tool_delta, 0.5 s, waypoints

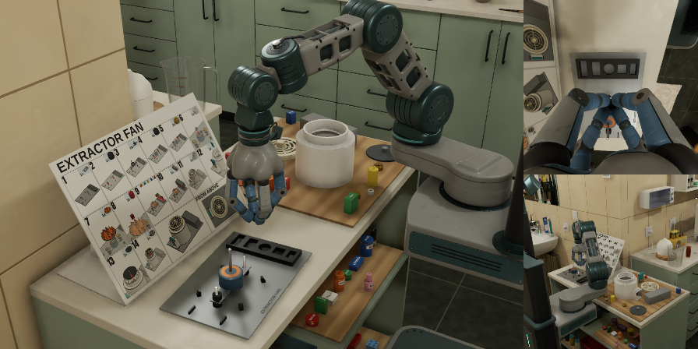R -20 671 1086, 1 100 0, 32 0 -95, 12, tips 0 -15 157, 15 0 157, 0 16 157, -16 0 157. Base. Camera 797, -1 47 88, 100 1 0

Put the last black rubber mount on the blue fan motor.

R471526528500499500488t500509496i485500492m500486493r515500492
